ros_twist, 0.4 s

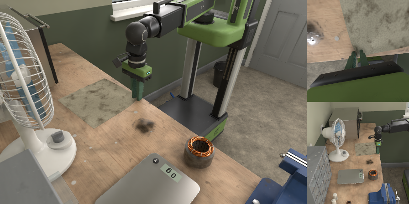R 709 188 13, 0 -1 -100, 12 -99 1, 16. Camera 1135 706 498, -56 -56 -61, -72 69 3

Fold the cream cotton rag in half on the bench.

twist: {linear: {x: 0.001, y: -0.014, z: 0.000}, angular: {x: 0.01, y: 0.00, z: 0.00}}
gripper: {position: 0.008}
